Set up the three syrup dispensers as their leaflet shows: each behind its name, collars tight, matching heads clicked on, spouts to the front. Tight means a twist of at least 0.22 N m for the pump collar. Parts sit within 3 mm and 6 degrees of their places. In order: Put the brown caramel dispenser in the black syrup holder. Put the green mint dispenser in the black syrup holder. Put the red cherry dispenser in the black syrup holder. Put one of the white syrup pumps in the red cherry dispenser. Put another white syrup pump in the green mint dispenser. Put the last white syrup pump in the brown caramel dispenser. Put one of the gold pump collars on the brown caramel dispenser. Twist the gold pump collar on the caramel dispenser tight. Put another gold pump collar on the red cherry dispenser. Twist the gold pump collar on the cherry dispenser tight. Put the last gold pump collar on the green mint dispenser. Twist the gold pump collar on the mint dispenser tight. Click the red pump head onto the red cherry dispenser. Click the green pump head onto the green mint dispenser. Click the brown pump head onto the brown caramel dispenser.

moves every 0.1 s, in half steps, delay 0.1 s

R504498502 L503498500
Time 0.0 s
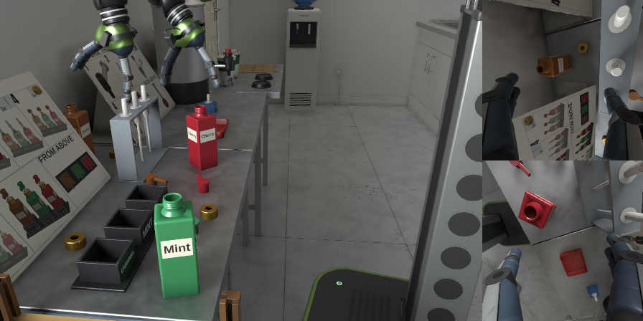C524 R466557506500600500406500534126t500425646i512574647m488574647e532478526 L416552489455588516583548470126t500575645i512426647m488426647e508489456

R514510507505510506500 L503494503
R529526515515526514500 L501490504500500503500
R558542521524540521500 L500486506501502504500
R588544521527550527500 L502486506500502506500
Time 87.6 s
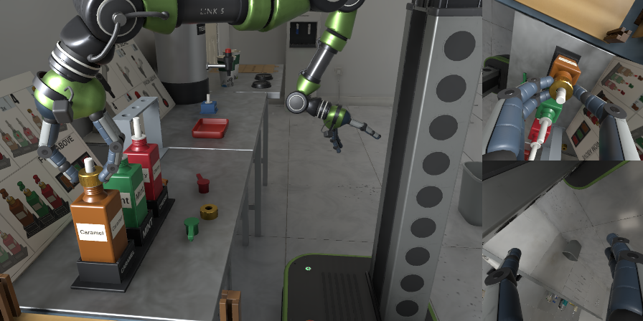C524 R592621558566574508437550559126t500425646i512574647m488574647e575507563 L443562383504600501401504484027t500522645i512478646m488477646e531499432

L503508503500570500500
L502506506500602500500
L501502504501628502500
L501498504501644502500
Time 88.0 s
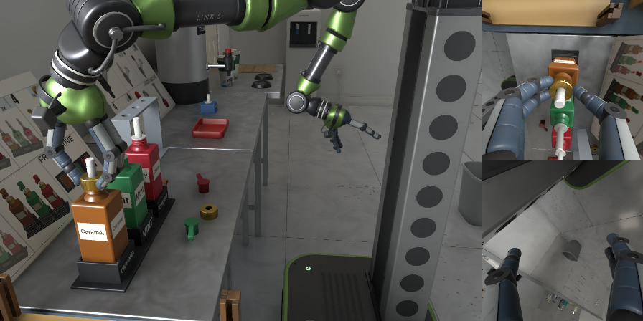C524 R592621558566574508437550559126t500425646i512574647m488574647e575507563 L444564384505600499404505527027t500521645i512478646m488477646e529497429

L503498503503652500500
L504498505503654500500
L504498505502654499500
L505498503502654499500
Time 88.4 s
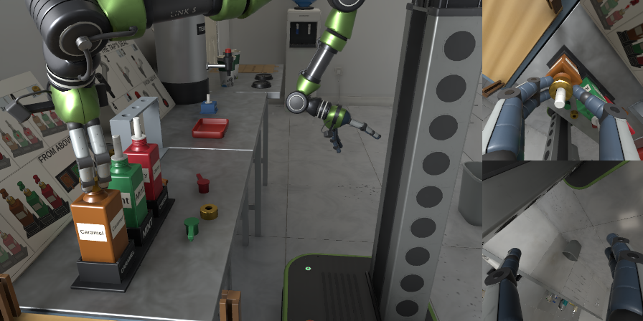C524 R592621558566574508437550559126t500425646i512574647m488574647e575507563 L444565384502600496456505590027t500521645i512478646m488477646e520489421

L505498503502646499500
L507498505503606497500
L504498505503560497500
L505498503500524497500
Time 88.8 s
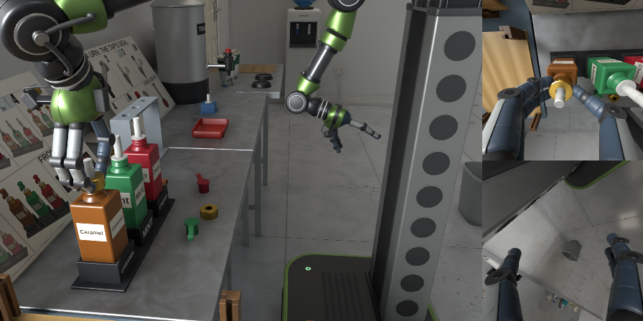C524 R592621558566574508437550559126t500425646i512574647m488574647e575507563 L444565384499600496528504596027t500521645i512478646m488477646e507477414

hold
hold
hold
Lt500494499i500505499m500506499
Lt500501500i500501500m500501500
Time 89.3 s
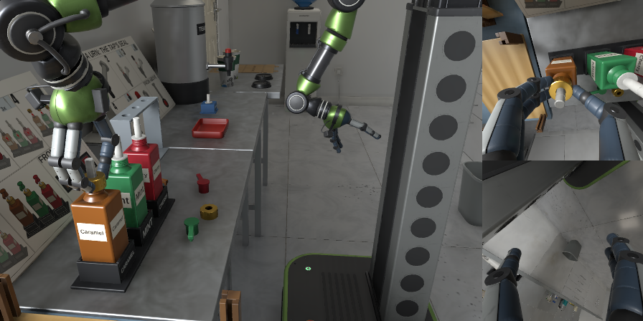C524 R592621558566574508437550559126t500425646i512574647m488574647e575507563 L444565384500600496534504594027t500522645i512478646m488477646e505474414

Lt500501500i500499500m500499500
L501498502t500502500i500497500m500497500
Lt500503500i500496500m500496500
Lt500503500i500496500m500496500
Li500498500m500498500
